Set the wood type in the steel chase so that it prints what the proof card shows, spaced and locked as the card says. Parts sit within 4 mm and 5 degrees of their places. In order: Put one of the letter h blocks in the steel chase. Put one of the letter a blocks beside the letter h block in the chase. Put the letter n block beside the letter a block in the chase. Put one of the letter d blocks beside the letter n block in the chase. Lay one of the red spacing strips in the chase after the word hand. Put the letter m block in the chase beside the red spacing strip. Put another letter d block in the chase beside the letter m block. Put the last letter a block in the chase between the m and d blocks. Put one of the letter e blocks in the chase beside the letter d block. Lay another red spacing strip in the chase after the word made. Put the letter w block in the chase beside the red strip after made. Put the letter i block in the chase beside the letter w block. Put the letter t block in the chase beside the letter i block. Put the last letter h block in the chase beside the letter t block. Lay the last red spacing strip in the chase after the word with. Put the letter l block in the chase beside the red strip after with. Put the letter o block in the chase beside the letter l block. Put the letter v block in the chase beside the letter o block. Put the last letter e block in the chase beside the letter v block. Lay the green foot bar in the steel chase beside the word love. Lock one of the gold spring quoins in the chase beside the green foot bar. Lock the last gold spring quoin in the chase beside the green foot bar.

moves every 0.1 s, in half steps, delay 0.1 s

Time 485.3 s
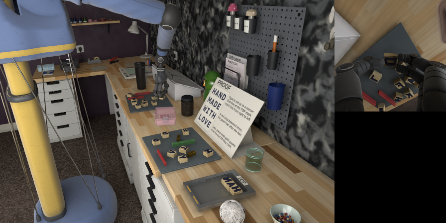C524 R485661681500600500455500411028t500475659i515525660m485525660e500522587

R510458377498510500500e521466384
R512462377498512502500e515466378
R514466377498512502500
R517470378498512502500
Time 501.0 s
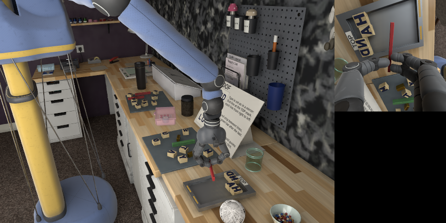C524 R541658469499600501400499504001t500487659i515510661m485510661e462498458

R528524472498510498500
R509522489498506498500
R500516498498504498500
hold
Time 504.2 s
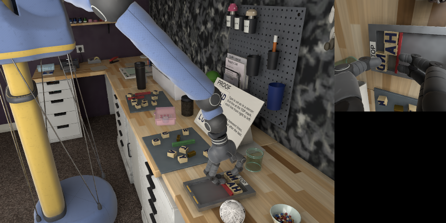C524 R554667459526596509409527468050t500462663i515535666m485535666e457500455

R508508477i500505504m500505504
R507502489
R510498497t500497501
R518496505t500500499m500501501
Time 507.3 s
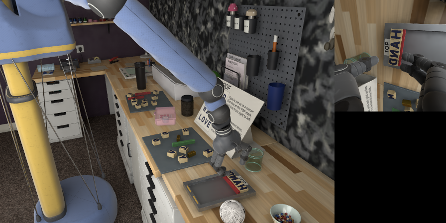C524 R558658469527596509410529468050t500462665i515535663m485534663e456496453

R464494609495482516500t500501498i500498497m500498497e539508533
R463498611493482519500t500498496i500497494m500497494
R460500609491482519500t500503495i500497498m500497498
R456504606491482517500t500502497
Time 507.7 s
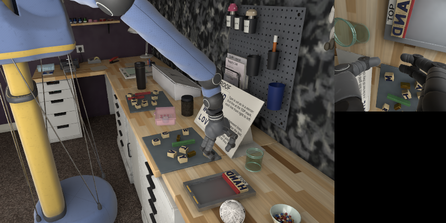C524 R549657495514599507412516454045t500465661i515533660m485533660e464496460

R459512595491482517500
R470520577491484515500t500499501i500498499m500498499
R480526550493488511500t500505499i500495499m500495499e549522556
R488526523495494508500t500501500i500499500m500499500e533518544
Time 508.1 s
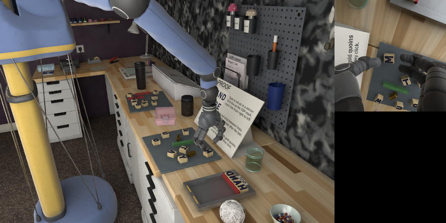C524 R542660512504600502417505444042t500466658i515531660m485531660e470499467

R496516506498496504500i500501501m500501501
R498508500
R498500500500500500500
Ri500501500m500501500
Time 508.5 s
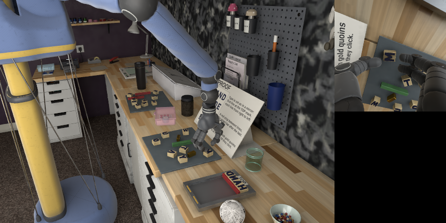C524 R541665515500600500419500441040t500468658i515530660m485530660e475501473

hold
hold
R500512502500502500500
R502526502500504500500
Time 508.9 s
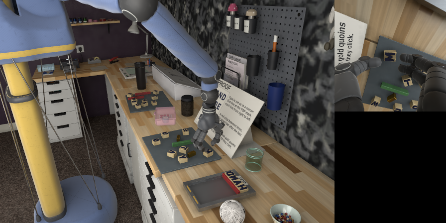C524 R541666516500600500419500441041t500467658i515531660m485531660e475502474

R500526502
R498516502
R498508500
hold
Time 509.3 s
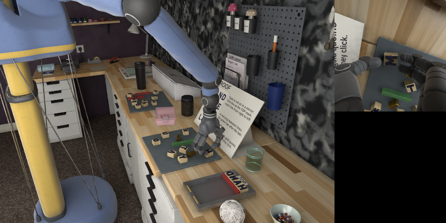C524 R542671516500600500418500442041t500467658i515531660m485531660e477505476

hold
Rt500505500i500495500m500495500
R498498502t500513500i500488500m500488500
Rt500501500i500499500m500499500
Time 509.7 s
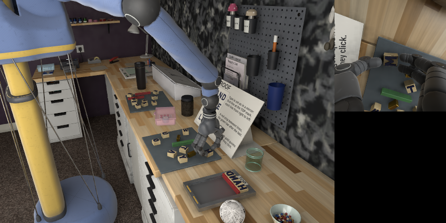C524 R542672516500600500418500442032t500472659i515527660m485527661e477505476

R498498500t500502499i500498499m500498499
Rt500499499i500498499m500498499
Rt500502499i500495499m500495499
Rm500495499
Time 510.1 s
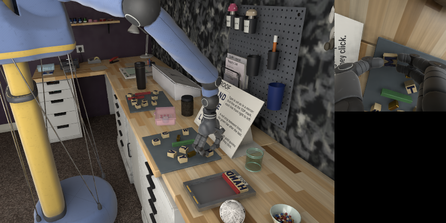C524 R542672516500600500418500442029t500473658i515524660m485524660e477505476

Rt500503499i500496499
Rt500504498
Rt500505498i500496499m500496499
R498496500t500506498
Rt500506497i500495498m500495498
Rt500507497i500494498m500494498
hold
Rt500508496i500493498m500493498
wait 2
R498480500t500510495i500492497m500492497
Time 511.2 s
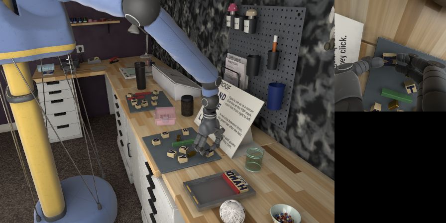C524 R542671516500600500418500442027t500473659i515523660m485523660e477505476

R498462496
R498450474
R500446450500502500500
R503456415500504500500
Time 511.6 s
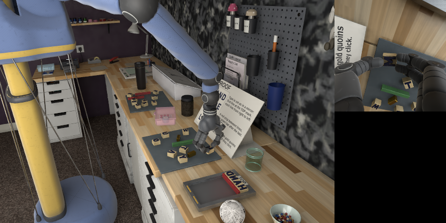C524 R542664512500600500418500443027t500473659i515523661m485523661e472500470

R507472389500506500500
R511484379500512500500e480492477
R511490379500516500500e489494487
R512490377500516500500e489504489
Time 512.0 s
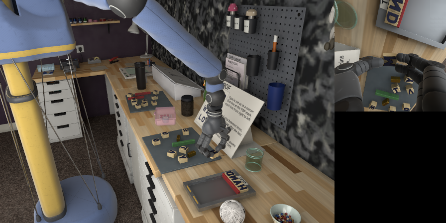C524 R544659487500600500414500448027t500473659i515523661m485523661e466497463

R510490377498516500500e489508493
R509492381498516500500
R509496387500516498500
R505508405498514498500
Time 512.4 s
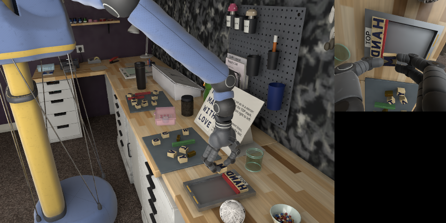C524 R547658460500600501409500459027t500473659i515523661m485523661e464498460

R502520426498512500500
R501524460498508500500
R497522486498506498500
R496512498
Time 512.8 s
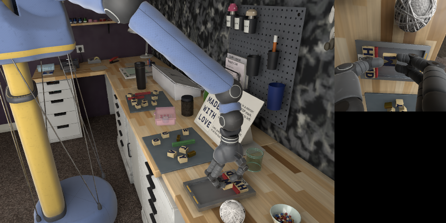C524 R548663447499600500406500467027t500473659i515523661m485523661e465503463

R496504500
hold
hold
R498508502
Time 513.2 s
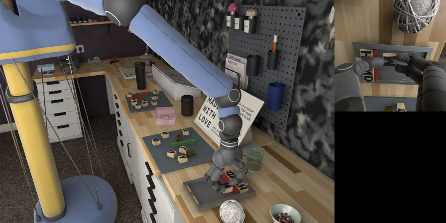C524 R548665446500600500405500468027t500473659i515523661m485523661e465503463

R500522502
R500522500
R500516496
R500508496
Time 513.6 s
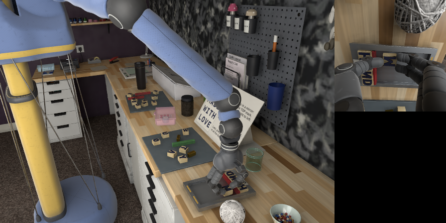C524 R549669446500600500405500468027t500473659i515523661m485523661e467507466

R498504496t500507497i500494498m500494498
Rt500503499i500498499m500498499
Rt500499500i500501500m500501500
Rt500498500i500503500m500503500
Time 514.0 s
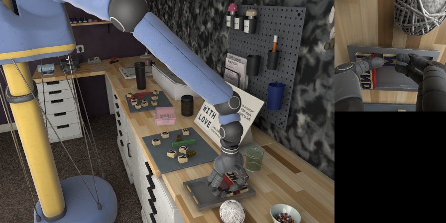C524 R549671445500600500405500468027t500473659i515523661m485523661e468508467

Rt500496500i500504500m500504500
Rt500497500i500505500m500505500
hold
hold
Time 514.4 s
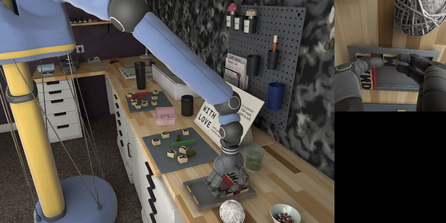C524 R549671445500600500405500468034t500470659i515527661m485527661e468508467

hold
Rt500501499m500500499
hold
Rt500501500
hold
Ri500500499
hold
R496492500
R496478500
R494460504
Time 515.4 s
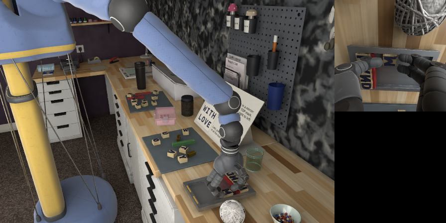C524 R549670445500600500405500468035t500470659i515528660m485528660e467507465

R484448525
R472442552t500497500i500503500m500503500
R456454584500504502500
R444472607500510502500i500502500e482476481
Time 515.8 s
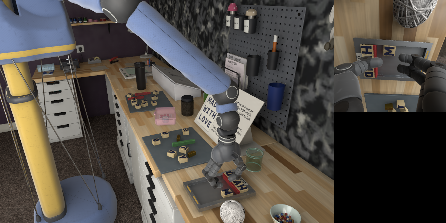C524 R546661451501600499405501468036t500470659i515529660m485529660e462499459

R441482617502516500500e491484487
R441484617502520502500
R441486617502522502500
R443486617502522502500
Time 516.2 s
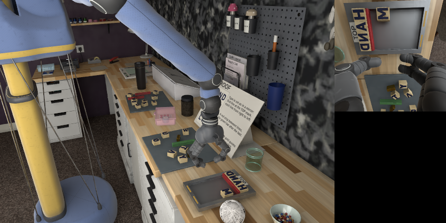C524 R533656479501600499402501481041t500468659i515531660m485531660e456493453

R443484617502522502500
R443482617500522502500
R439484617500522502500
R439486617502522502500e524504520
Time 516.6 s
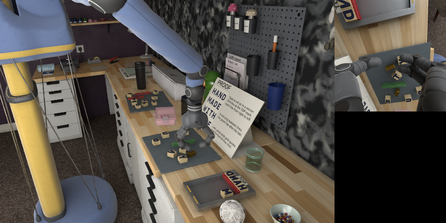C524 R521653504501600499400501498041t500468659i515531660m485531660e457494454

R441486617502522500500
R443484621500522500500
R439488619500522502500
R443490617502522502500
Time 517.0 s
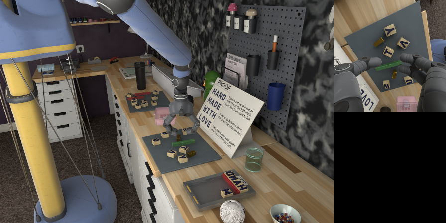C524 R508650530501600499401501515041t500468659i515531660m485531660e463496460

R441492615500522502500e544520545
R441494615500522502500e551524558
R441494619500522500500e551528562
R443494621500522500500
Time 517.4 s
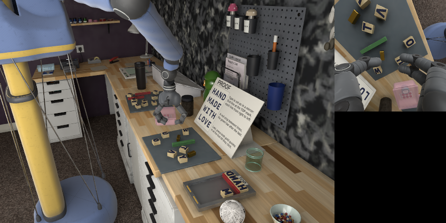C524 R495649556501600499405501532041t500468659i515531660m485531660e474502472

R443496621500522502500
R443500619500522502500
R441506615500522500500e549540590
R439508615500522500500e548540599
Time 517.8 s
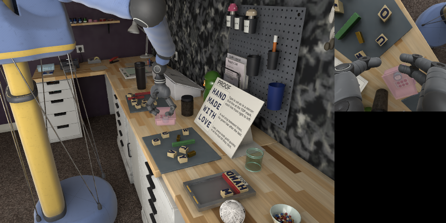C524 R483649582500600499412500548041t500468659i515531660m485531660e486511491

R441508617500524500500e542546603
R441508619500524500500e537550609
R441508619500522500500e533546614
R443510619500520500500e527544616
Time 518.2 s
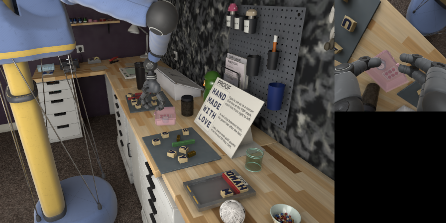C524 R471652608500600499422501563041t500468659i515531660m485531660e495522517

R443510619500522500500e518548623
R441510619500522500500e512546623
R441508619500522500500e506542624
R441506617500522500500e498540623
